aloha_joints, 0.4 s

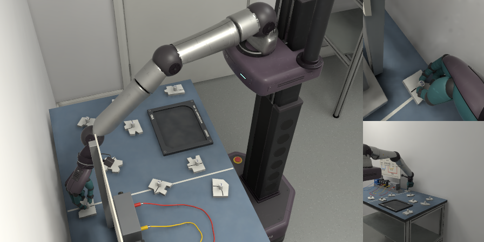R joints -4 95 1 30 46 29 -52, 774 151 33, -8 19 -98, 91 41 0, 1, tips 15 37 123, 19 63 125, 6 43 74, -10 40 66, -22 39 60. Torso joints 905. Camera 854 1058 1378, -29 -61 -74, -90 43 0
[-0.075, 1.664, 0.016, 0.524, 0.795, 0.512, -0.900, 0.01, 0.015, 0.037, 0.123, 0.019, 0.063, 0.125, 0.006, 0.043, 0.074, -0.010, 0.040, 0.066, -0.022, 0.039, 0.060, 0.905]

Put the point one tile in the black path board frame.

[-0.074, 1.654, 0.018, 0.538, 0.796, 0.510, -0.905, 0.00, 0.015, 0.042, 0.122, 0.018, 0.060, 0.124, 0.006, 0.043, 0.074, -0.010, 0.040, 0.067, -0.021, 0.039, 0.060, 0.905]
